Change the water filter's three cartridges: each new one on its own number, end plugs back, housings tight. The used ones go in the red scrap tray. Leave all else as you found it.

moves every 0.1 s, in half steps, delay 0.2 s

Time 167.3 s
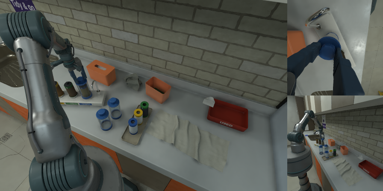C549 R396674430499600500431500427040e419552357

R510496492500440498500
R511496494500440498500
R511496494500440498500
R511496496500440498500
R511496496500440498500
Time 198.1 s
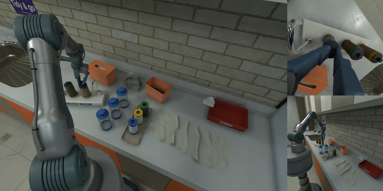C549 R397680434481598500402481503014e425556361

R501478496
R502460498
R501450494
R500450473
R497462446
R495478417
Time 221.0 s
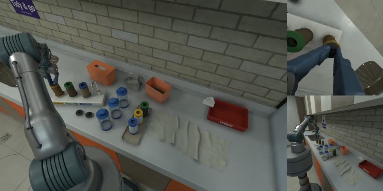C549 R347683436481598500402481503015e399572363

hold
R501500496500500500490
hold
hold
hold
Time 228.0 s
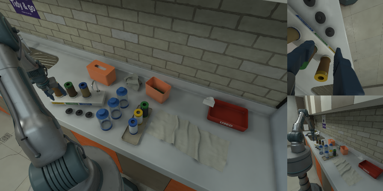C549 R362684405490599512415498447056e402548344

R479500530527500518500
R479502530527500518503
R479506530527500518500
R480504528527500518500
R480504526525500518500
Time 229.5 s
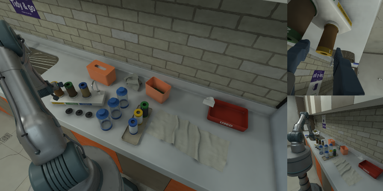C549 R347686426458566563417500444066e397557351

R500498498500500500505
R501498496500500500505
R501496496500500500497
hold
hold
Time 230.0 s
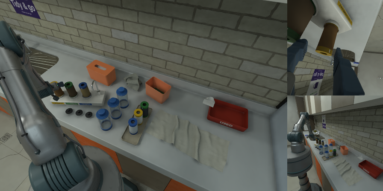C549 R346686426457565563417500444071e397558351

hold
R497498503
R494500511
R487500522
R482500529
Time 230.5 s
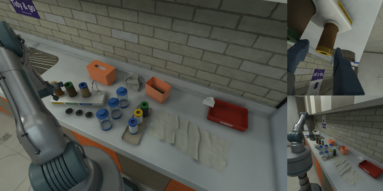C549 R346686427457565563417500444068e397558351

R479508532
R479518530
R488530520
R496532507
R502526498
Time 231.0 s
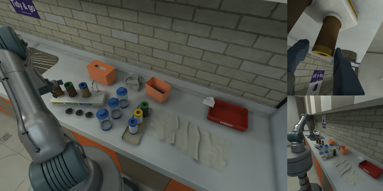C549 R341689434458565563417500444068e395563354

R503518497502500500492
R504508499
R506502501500502500500
R506498501
hold
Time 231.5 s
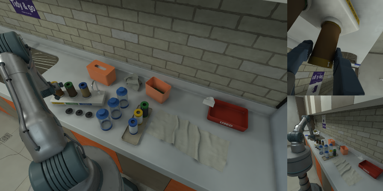C549 R341695435458564564417500444060e393569357

hold
R500496498500500500492
hold
hold
hold
R500496498502500500490
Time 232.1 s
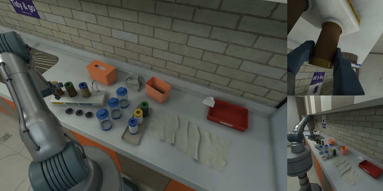C549 R342695436458565563417500445055e393569357

hold
hold
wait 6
R501494496
R501492496
R501488496
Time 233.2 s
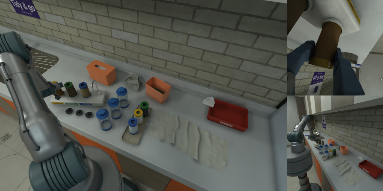C549 R342695436458565564417500445055e393569357

R501486496
R501484496
R501482496
hold
hold
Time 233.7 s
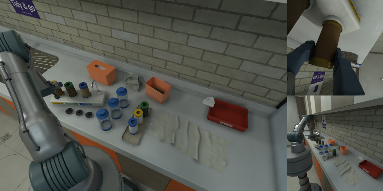C549 R342693436458564564417500445055e394567356

hold
R501486496
R501474496
R501458496
R501446496
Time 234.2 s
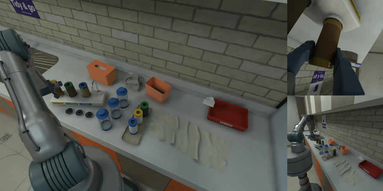C549 R342691435458564564417500445055e394566356

R500438498
R500440498
R502454498
R502468498
R500480498
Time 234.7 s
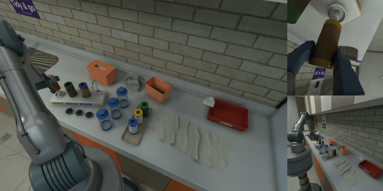C549 R342678435458564564417500445055e397557351

hold
R501496496
hold
hold
R501486496
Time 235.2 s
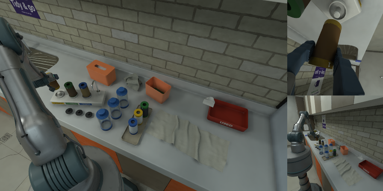C549 R342676435458565564417500445055e399555349

R501476496
R501458496
R501444496
R502422498
R506408499
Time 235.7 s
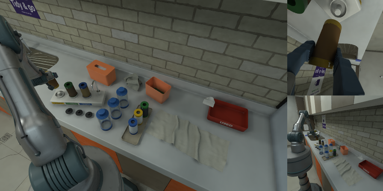C549 R342671435458564564417500445055e400552348

R523404507500504500500
R542412515500508500500
R567440529500512500500
R586468537500516500500
R599490542500518500500
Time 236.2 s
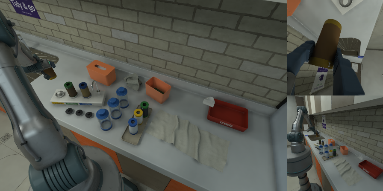C549 R347650438460565565415500448055e407541339

R605494543502518500500
R606494541502518498500
R606494541500518498500
R606494541500518500500
R609496544500518500500
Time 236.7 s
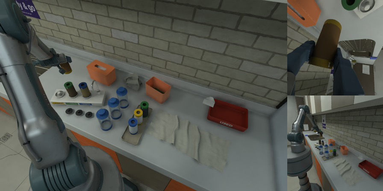C549 R372648449470564570408500461055e417539340

R607494543500520500500
R606490541500520498500
R604488539502518498500
R607488535502518498500
R609492534500518500500
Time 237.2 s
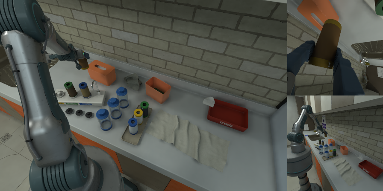C549 R398647460481565574403500476055e426539344

R610494530500518500500
R611498528500518498500
R610498523502518498500
R610496521502518500500
R613496518500518500500
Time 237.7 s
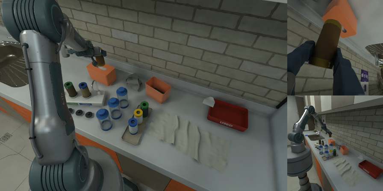C549 R425647469493565576400500491055e435541348

R616494514500518500500
R614492510500518498500
R613494506500516498500
R610498503500516498500
R610500501500516500500
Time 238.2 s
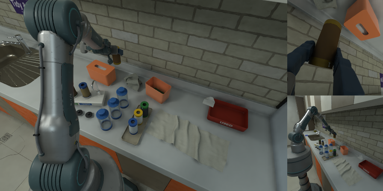C549 R453646474504565576400500506055e445543351

R611498497502518500500
R613498496502518500500
R614498494500516498500
R616500494500516498500
R616500494500516498500
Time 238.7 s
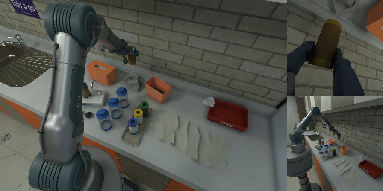C549 R480647475515565575402499520055e455545352

R615504490500516500500
R616502486500516500500
R616502482500516500500
R617502480500516498500
R617502478502516498500
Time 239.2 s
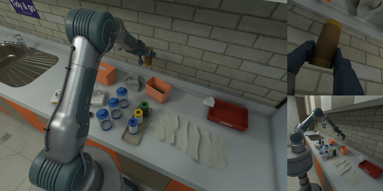C549 R508648473525565572406500533055e465549354

R616502474502516498500
R613500471500516500500
R609500468500516500500
R606504463500516500500
R606506461500514498500
